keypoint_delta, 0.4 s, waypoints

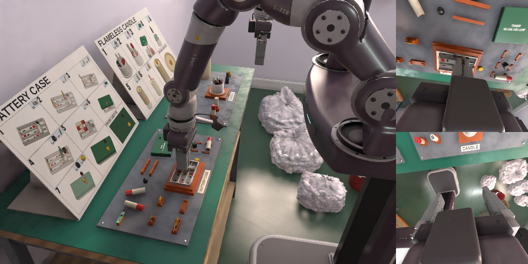R 209 419 1043, 0 100 0, 18 0 98, 94. L -37 574 668, 0 100 0, 25 0 97, 6. Camera 1418, 0 58 82, 100 0 0

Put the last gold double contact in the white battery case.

R500500500500500499501500499 L499493499501500505499500496
